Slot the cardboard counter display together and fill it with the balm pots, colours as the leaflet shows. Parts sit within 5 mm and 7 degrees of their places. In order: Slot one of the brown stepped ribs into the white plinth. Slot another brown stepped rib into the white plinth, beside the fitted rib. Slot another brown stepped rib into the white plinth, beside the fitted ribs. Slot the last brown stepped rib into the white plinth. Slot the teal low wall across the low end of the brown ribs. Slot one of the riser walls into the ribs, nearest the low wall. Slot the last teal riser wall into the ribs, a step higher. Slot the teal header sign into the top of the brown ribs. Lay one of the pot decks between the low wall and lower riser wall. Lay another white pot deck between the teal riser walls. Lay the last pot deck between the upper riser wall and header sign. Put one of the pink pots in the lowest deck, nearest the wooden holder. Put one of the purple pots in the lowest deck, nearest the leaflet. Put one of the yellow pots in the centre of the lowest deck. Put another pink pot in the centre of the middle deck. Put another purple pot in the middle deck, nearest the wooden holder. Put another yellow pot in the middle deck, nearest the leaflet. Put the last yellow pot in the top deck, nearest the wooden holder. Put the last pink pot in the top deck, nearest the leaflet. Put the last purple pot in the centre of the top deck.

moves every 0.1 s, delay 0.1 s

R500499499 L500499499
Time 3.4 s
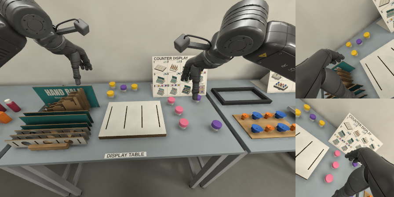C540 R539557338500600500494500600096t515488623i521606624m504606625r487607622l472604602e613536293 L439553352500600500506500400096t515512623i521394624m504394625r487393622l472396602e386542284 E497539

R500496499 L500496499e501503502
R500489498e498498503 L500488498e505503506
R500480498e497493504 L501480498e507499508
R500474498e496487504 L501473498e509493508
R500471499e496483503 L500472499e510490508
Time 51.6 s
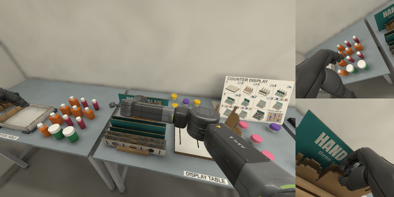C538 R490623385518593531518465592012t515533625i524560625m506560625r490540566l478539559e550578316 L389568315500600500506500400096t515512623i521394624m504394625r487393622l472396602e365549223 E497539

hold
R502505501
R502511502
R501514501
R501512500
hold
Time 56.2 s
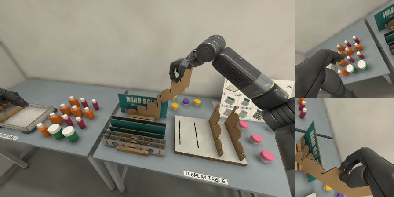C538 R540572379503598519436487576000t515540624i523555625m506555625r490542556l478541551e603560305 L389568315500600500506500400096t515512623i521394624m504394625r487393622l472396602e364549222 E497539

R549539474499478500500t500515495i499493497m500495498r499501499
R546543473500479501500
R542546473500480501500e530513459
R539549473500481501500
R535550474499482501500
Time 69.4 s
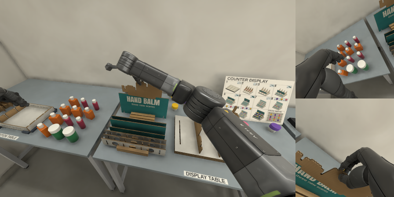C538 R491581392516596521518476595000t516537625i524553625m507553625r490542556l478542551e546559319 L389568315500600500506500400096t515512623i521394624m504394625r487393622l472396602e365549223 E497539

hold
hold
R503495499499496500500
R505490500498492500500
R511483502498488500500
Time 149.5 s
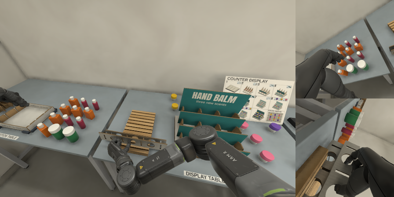C538 R468633334517532593402500518036t515512625i515580625m506545563r490542556l478542551e555596309 L389568315500600500506500400096t515512623i521394624m504394625r487393622l472396602e365549223 E497539

R515454495487501502500e517475513
R524448494484501503500e526472512
R536450493482500503500e539470509
R547456493481500503500e550471503
R556466495481501503500e560475495
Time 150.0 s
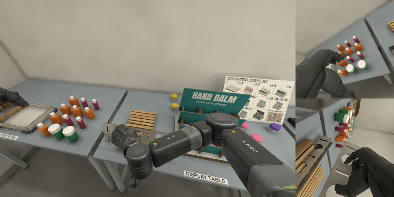C538 R480611330515555582402501518036t515512624i515580626m506545563r490543556l478542551e568584314 L389568315501600500506500400096t515512623i521394624m504394625r487393622l472396602e365549223 E497539

R561477497481501504500e568477485
R564487498483501503500e574478475
R565493500485501503500
R565500502486501503500
R565505503487500502500
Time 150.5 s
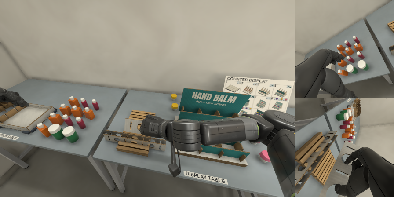C538 R510603328512577562402500519036t515512624i515580626m506545563r490543556l478542551e602572304 L389568315500600500506500400096t515512623i521394624m504394625r487393622l472396602e364549223 E497539

R564509504488500502500
R563512506490500502500
R563516507490501502500
R562518507491501502500
R560520508493500502500
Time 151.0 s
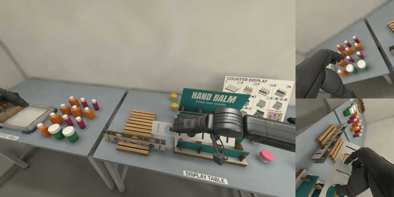C538 R538609330509587548402501518036t515512624i515580626m506545563r490543556l478542551e629564275 L389568315500600501506500400096t515512623i521394624m504394625r487393622l472396602e364549223 E497539

R558522509495500501500
R552522509496500500500
R544522508498500500500
R534520507
R524518506
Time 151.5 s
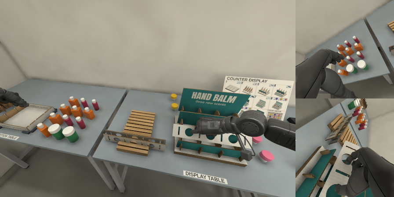C538 R565620334508591540402500519036t515512624i515580626m506545563r490543556l478542551e636559256 L389568315500600501506500400096t515512623i521394624m504394625r487393622l472396602e364549223 E497539

R514512505
R506506503
hold
hold
hold
hold
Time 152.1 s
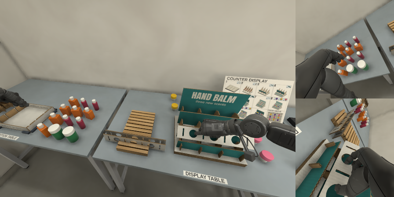C538 R572625336508591541402500519036t515512624i515580626m506545563r490543556l478542551e637559254 L389568315500600500506500400096t515512623i521394624m504394625r487393622l472396602e364549223 E497539

hold
R498499501
hold
hold
R500500500
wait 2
R501501500
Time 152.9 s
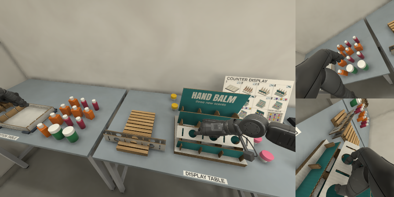C538 R572625336508591541402500519036t515512624i515580626m506545563r490543556l478542551e637560255 L389568315500600500506500400096t515512623i521394624m504394625r487393622l472396602e364549223 E497539

R501503500
R502505501500500501500
R501506501
R501506501
R501505501500500501500
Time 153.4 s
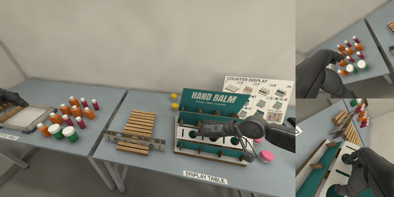C538 R572627336507591541402499519036t515512624i515580626m506545563r490543556l478542551e637560255 L389568315500600500506500400096t515512623i521394624m504394625r487393622l472396602e364549223 E497539

R501505501
R501506500
R500506500
R500506500
R500505500
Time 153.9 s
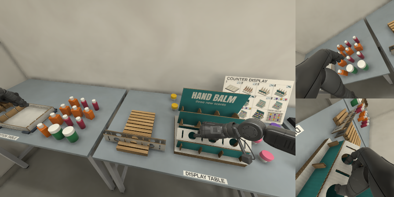C538 R572630336506591541402498519036t515512624i515580626m506545563r490543556l478542551e637561255 L389568315500600500506500400096t515512623i521394624m504394625r487393622l472396602e364549223 E497539

R501506500
R501506501
R500505502
R500505503
R501505503t502514499
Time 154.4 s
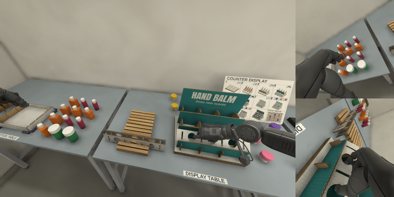C538 R572633336506591541402498519036t515512624i515580626m506545563r490543556l478542551e636561256 L389568315500600500506500400096t515512623i521394624m504394625r487393622l472396602e364549223 E497539

R501506502
R500506502
R500506501
R501506501
R501506501
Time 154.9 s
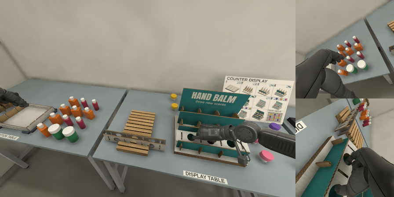C538 R573636337506591540402499519036t515512624i515580626m506545563r490543556l478542551e636563258 L389568315500600500506500400096t515512623i521394624m504394625r487393622l472396602e364549223 E497539

R500505501
R500502501
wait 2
Rt500508499i500492499
Rt500501500i500499500
Rt500499500i500501500
Rt500498500i500501500
Rt500498500i500502500
Rt500498500i500502500
